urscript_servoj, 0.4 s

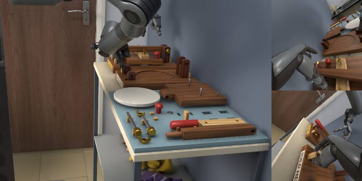R joints 49 44 -100 110 -16 -38 64, 425 55 876, 35 4 -94, 41 89 19, 6, tips 16 31 123, 25 62 125, 6 45 63, -14 43 56. L joints 37 46 -25 75 94 -66 -57, 652 235 979, 8 -19 -98, -39 90 -21, 71, tips 17 13 122, 29 -106 124, 6 -44 75, -13 -40 67. Torso joints 766. Base. Camera -91 -1167 1246, 41 85 -34, 91 -41 6
servoj([0.8583, 0.7594, -1.7388, 1.9272, -0.2780, -0.6719, 1.1141]) # right
rq_move(238) # right
set_thumb([0.016, 0.031, 0.123]) # right
set_index([0.025, 0.062, 0.125]) # right
set_middle([0.006, 0.045, 0.063]) # right
set_ring([-0.014, 0.043, 0.056]) # right
servoj([0.6425, 0.7946, -0.4340, 1.3023, 1.6404, -1.1511, -0.9979]) # left
rq_move(66) # left
set_thumb([0.017, 0.013, 0.122]) # left
set_index([0.029, -0.106, 0.124]) # left
set_middle([0.006, -0.044, 0.075]) # left
set_ring([-0.013, -0.040, 0.067]) # left
set_torso([0.766])
set_base([0.000, 0.000, 0.0000])

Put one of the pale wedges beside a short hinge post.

servoj([0.9308, 0.7259, -1.7752, 1.9203, -0.1238, -0.6943, 1.0645]) # right
rq_move(255) # right
set_thumb([0.020, 0.048, 0.118]) # right
set_index([0.024, 0.045, 0.119]) # right
servoj([0.6421, 0.7949, -0.4341, 1.3041, 1.6401, -1.1508, -0.9966]) # left
rq_move(65) # left
set_base([0.000, 0.000, 0.0001])
